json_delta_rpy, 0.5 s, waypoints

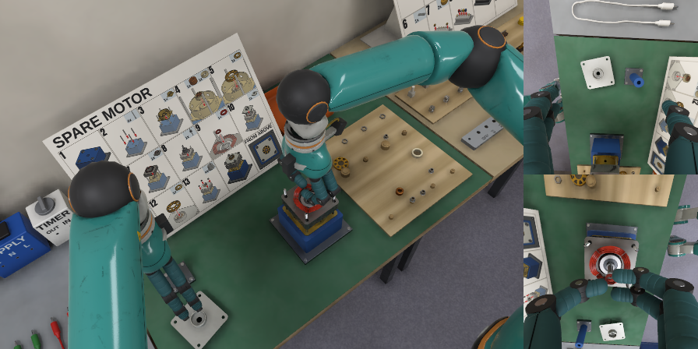R 523 -41 147, 0 0 -100, -99 11 0, 3, tips 0 -12 130, 12 10 131, -12 7 130. L 597 224 174, 0 1 -100, 97 -25 -1, 126, tips 0 75 145, 12 -73 147, -12 -74 147. Base. Camera 277 262 778, 44 -36 -82, -75 -65 -11

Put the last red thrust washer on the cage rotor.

{"right": {"position": {"x": -0.2, "y": -1.4, "z": -5.0}, "rotation": {"roll": 0.1, "pitch": -0.1, "yaw": 0.0}, "grip": 0.00, "thumb": {"thumb_x": 0.0, "thumb_y": 2.1, "thumb_z": -1.2}, "index": {"index_x": 0.0, "index_y": -2.8, "index_z": -1.2}, "middle": {"middle_x": 0.0, "middle_y": 0.1, "middle_z": -0.1}}, "left": {"position": {"x": -0.2, "y": 0.1, "z": -0.9}, "thumb": {"thumb_x": 0.0, "thumb_y": -0.1, "thumb_z": 0.1}, "index": {"index_x": 0.0, "index_y": 0.1, "index_z": 0.3}, "middle": {"middle_x": 0.0, "middle_y": 0.4, "middle_z": 0.1}}}
